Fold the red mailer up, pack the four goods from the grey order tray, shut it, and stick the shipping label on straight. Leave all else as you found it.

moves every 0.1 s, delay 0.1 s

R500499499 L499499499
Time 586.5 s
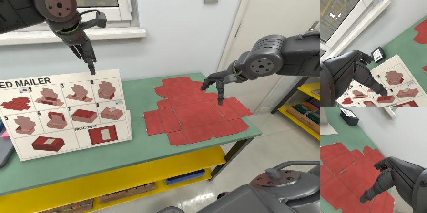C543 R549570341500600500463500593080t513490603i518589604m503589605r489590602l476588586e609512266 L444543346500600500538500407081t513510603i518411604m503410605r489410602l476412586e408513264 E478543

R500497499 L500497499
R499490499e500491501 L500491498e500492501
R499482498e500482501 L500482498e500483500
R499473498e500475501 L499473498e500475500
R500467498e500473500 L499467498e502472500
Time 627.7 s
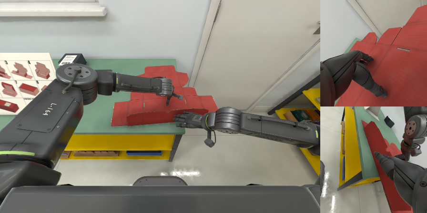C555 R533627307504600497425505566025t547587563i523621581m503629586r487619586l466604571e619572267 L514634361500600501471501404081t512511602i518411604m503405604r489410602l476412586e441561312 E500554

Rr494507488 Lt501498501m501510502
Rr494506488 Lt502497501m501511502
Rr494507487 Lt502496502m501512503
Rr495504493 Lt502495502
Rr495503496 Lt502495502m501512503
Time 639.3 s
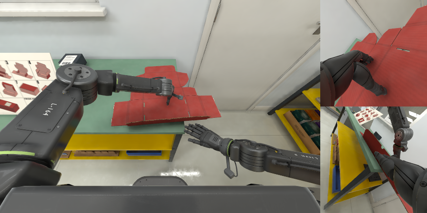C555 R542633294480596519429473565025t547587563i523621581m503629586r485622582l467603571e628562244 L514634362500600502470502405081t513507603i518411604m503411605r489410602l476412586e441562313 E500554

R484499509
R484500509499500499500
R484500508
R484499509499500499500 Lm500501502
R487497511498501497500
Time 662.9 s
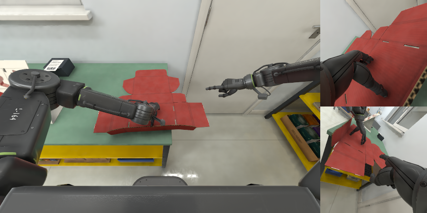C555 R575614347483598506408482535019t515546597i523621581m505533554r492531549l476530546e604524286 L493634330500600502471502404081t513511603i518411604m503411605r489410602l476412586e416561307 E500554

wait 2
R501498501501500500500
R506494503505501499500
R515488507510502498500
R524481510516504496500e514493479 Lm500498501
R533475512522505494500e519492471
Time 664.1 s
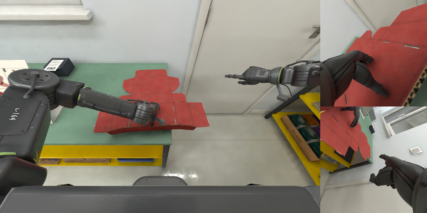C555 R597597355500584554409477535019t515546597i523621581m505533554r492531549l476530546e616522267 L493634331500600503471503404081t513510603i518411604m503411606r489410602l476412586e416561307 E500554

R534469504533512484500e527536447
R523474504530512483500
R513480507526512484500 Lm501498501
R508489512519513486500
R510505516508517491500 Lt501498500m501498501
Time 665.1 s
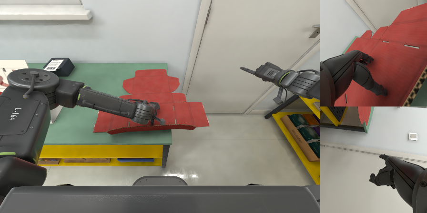C555 R617600364543565563424488564019t515546597i523621581m505533554r492531549l476530546e627545251 L493634331500600502471502404081t513509603i518411604m503410605r489410602l476412586e416561307 E500554

R439558506459489525500e385436634
R435525504467483522500e400468599 Lt500498500
R430503503472477521500e438499556 Lt500498501
R432494498477475519500e474514525
R443487496482476516500e490515512 Lm500497500
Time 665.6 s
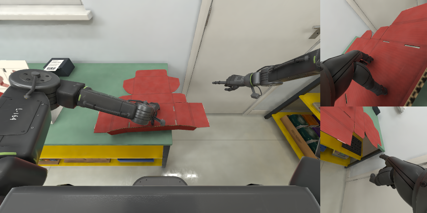C555 R590621365505597522415492552019t515546597i523621581m505533554r492531549l476530546e595526295 L494634330500600502471502404081t514507603i518411604m504411605r489410602l476412586e417561306 E500554

R454483496487479513500e495513507 Lt499498500m500497500
R464482497492483511500e498511505 Lt499499500
R475486498495488508500e499508503 L499506499498500500500
R486491499e500505502
Re506506498
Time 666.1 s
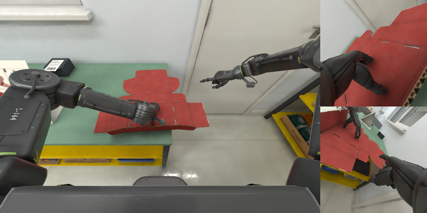C555 R571615363485599506406484530019t515546597i523621581m505533554r492531549l476530546e592531299 L493634330500600502471502404081t513507604i518411604m503410605r489410602l476412586e416561307 E500554

Re510507495 L499505500m500498501
R500499500e511508494
Re509507495
Re507506497
hold
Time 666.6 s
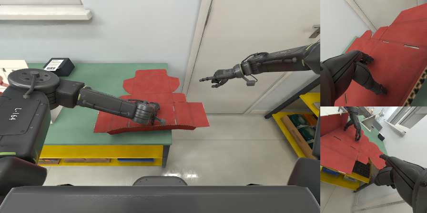C555 R571614363484599505406483529019t515546597i523621581m505533554r492531549l476530546e595532297 L493633330500600502471502404081t513507604i518411604m503410605r489410602l476412586e416561307 E500554

hold
Lt500499500
hold
R500500494
R501499485500501500500
R502499472500502500500
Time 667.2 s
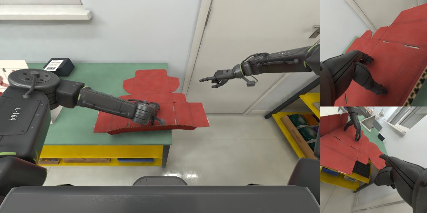C555 R571614362484599505406483529019t515546597i523621581m505533554r492531549l476530546e596533296 L493634330500600502471502404081t513507604i518411604m503410605r489410602l476412586e416561307 E500554

R504499460500503500500
R505499451500504500500
R505499447
R504499445499503500500
R503499445499503500500
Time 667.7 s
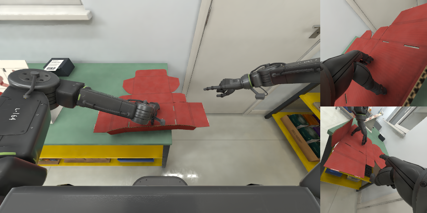C555 R573614344484598507407483533019t515546597i523621581m505533554r492531549l476530546e606525284 L493634330500600502471502404081t513507604i518411604m503410605r489410602l476412586e416561307 E500554

R504499444499504500500
R504499444499504501500
R504499444499504501500 Lt501499500
R504499445499503500500 Lm501498500
R502499451499503500500
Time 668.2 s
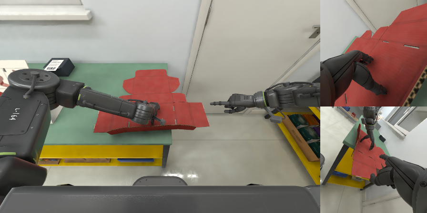C555 R575613321484598508410482539019t515546597i523621581m505533554r492531549l476530546e616520265 L493634331500600502471502404081t513507603i518411604m503410605r489410602l476412586e416561307 E500554

R501499460
R501499473 Lm501498501
hold
hold
R500500499499501500500
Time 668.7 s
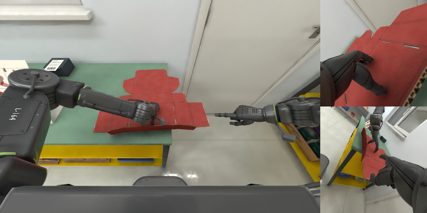C555 R575613308484598508410482541019t515546597i523621581m505533554r492531549l476530546e619517253 L493634331500600502471502404081t513507603i518411604m503410605r489410602l476412586e416561307 E500554

Lm501499501
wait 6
Lm500498501
Lm500498500
hold
hold
hold
Lm500499501
hold
Lt500499501
hold
hold
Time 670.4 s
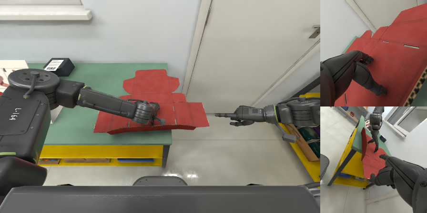C555 R576613308484598507411482542019t515546597i523621581m505533554r492531549l476530546e619517253 L493634331500600502471502404081t513507604i518411604m503410605r489410602l476412586e416561307 E500554

Lt500499500
hold
Lt500500499
Lm501499501
Lt500499500
Lt500499500
R501499504502501499500 Lt500499500
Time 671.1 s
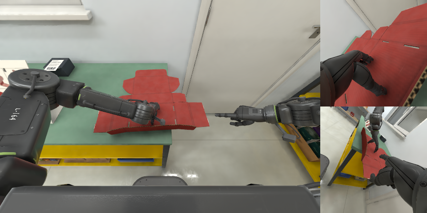C555 R576613308484598507411482542019t515546597i523621581m505533554r492531549l476530546e619517253 L493634331500600502471502404081t513507603i518411604m503410605r489410602l476412586e416561307 E500554

R507497516507505499500e503504496
R518494535515512497500e508512489
R532491552523521495500e513522481
R549489564527529491500e518533475
R563491565525534487500
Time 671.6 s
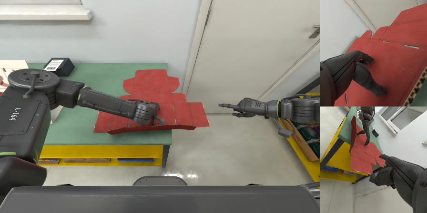C555 R583611321490596527417477552019t515546597i523620581m505533554r492531549l476530546e621520250 L493634331500600502471502404081t513507603i518411604m504410605r489410602l476412586e416561307 E500554

R571498557517537485500e519557476
R565509543505534486500e516567482
R546523528492526491500e511573493
R514532516481512498500
R480532509475496505500e498572518 Lm500500501
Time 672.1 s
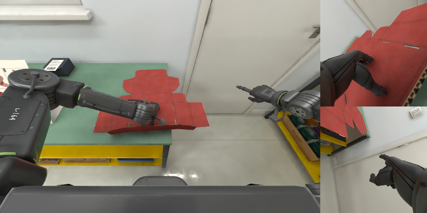C555 R610613341523590536445482581019t515546597i523620581m505533554r492531549l476530546e628542242 L493634331500600502471502404081t513507603i518411604m503410605r489410602l476412586e416561307 E500554

R450523504475480511500
R428508502479468516500e487550535
R422494500486462519500
R429484499493462519500e485529534
R443482498497468516500
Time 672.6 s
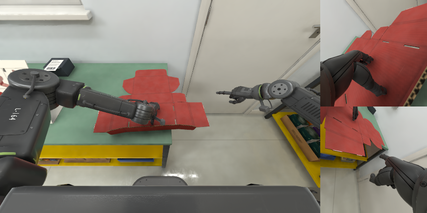C555 R587620342499599510422493562019t515546597i523621581m505533554r492531549l476530546e625568252 L493634331500600502471502404081t513507603i518411604m503410605r489410602l476412586e416561307 E500554

R463485498500479511500
R480491499500489506500
hold
hold
Lm501499501
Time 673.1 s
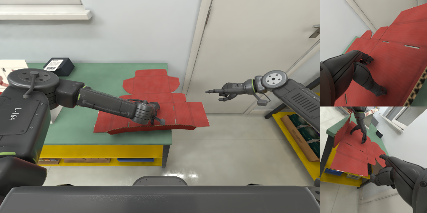C555 R574615341485599507410483541019t515546597i523621581m505533554r492531549l476530546e622574260 L493633331500600502471502404081t513507603i518411604m503410605r489410602l476412586e416561307 E500554

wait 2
R498504504500499500500
R495508508500498501500
R492513515500497501500
R490517520500496500500
R489520523500496500500
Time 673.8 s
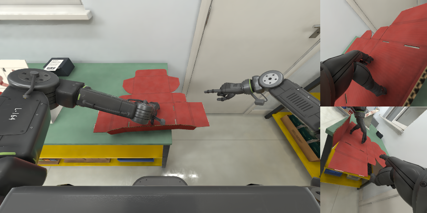C555 R573617344483598507410482539019t515546597i523621581m505533554r492531549l476530546e620576263 L493633331500600502471502404081t513507603i518411604m504410605r489410602l476412586e416561307 E500554

R488522524501495500500
R488521524501495500500
R489521524501495500500
R489520524501496500500
R488521524501496500500 Lm500499500
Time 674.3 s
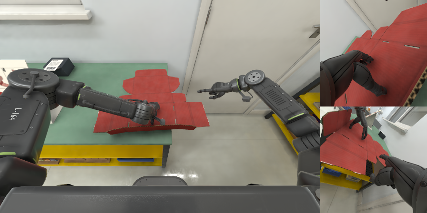C555 R569626354482598506407481533019t515546597i523621581m505533554r492531549l476530546e610584274 L493633331500600502472502404081t513507603i518411604m504410605r489410602l476412586e416561307 E500554

R488521524500495500500
R488520523500495500500
R489522520501496500500
R491525515501497500500 Lm500500501
R494529509501498500500 L499505499
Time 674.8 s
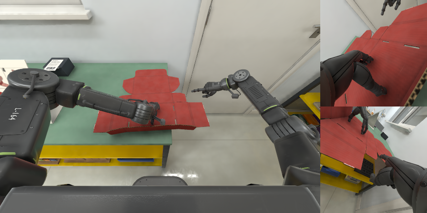C555 R564635364481598504406480526019t515546597i523621581m505533554r492531549l476530546e598588286 L493633330500600502471502404081t513507603i518411604m504410605r489410602l476412586e416560306 E500554

R496532505501498500500
R494530502
R490526502501499501500
R481516501501499502500
R473508501501498502500e486502506
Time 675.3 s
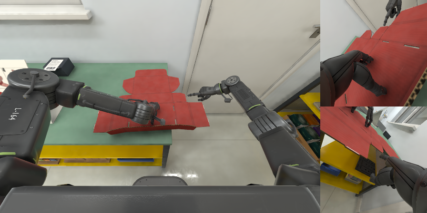C555 R561648366479598505405479523019t515546597i523621581m505533554r492531549l476530546e589591291 L493633330500600502471502404081t513507603i518411604m503410605r489410602l476412586e416560306 E500554

R468502501
R466500502500498501500
R466500502500498502500
R465501502501498502500
R466501501501498503500i500500499 Lm500501502
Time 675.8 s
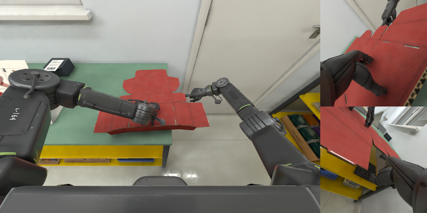C555 R549651367477597505405476521019t515546597i523620582m505533554r492531549l476530546e583593293 L493634330500600502471502404081t513507603i518411604m503410605r489410602l476412586e416561306 E500554

R467500500i499501498
R472500500500499502500
R478500499500499502500
R486500499i500500501
Ri501498503
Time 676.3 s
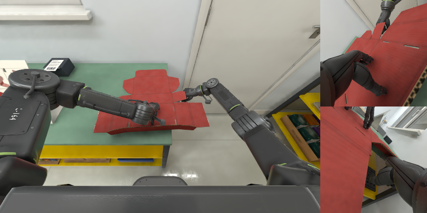C555 R536651368474596505405473518019t515546597i522621580m505533554r492531549l476530546e578595294 L493634330500600502471502404081t513507603i518411604m503410605r489410602l476412586e416561306 E500554

Ri502498503
Ri501499501
hold
Lm500501501
Ri499501499
hold
R500498499
R499495499501500501500
